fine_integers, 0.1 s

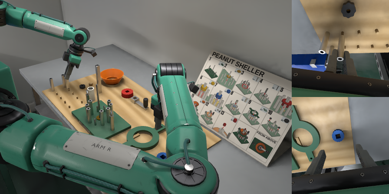R 483 -381 150, 0 0 -100, -17 -98 0, 70. L 545 270 93, -39 20 -90, -46 -89 0, 14. Camera -71 -777 723, 63 55 -54, 66 -75 1
48340,-38099,14990,-31271,2751,53,7004,54479,27028,9323,-28762,7070,6637,1430

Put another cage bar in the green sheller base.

48321,-38106,15000,-31272,2752,50,7003,54463,26974,13247,-28749,7066,6640,1066
